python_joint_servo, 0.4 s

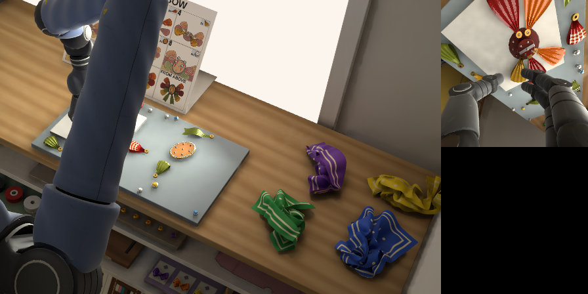R joints 134 -5 -131 108 -54 37 -134, 634 59 75, -5 -29 -95, 82 -56 13, 33, tips 0 -32 176, 15 21 177, -15 25 178. Torso joints 554. Camera -436 -730 1416, 63 27 -73, 47 -88 8
arm.servo_j([2.339, -0.093, -2.291, 1.879, -0.942, 0.654, -2.341])
arm.gripper.move(0.033)
arm.move_thumb(0.000, -0.032, 0.176)
arm.move_index(0.015, 0.021, 0.177)
arm.move_middle(-0.015, 0.025, 0.178)
torso.move(0.554)

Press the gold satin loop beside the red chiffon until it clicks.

arm.servo_j([2.279, -0.116, -2.276, 1.789, -1.019, 0.749, -2.392])
arm.move_index(0.015, 0.022, 0.178)
arm.move_middle(-0.015, 0.026, 0.178)
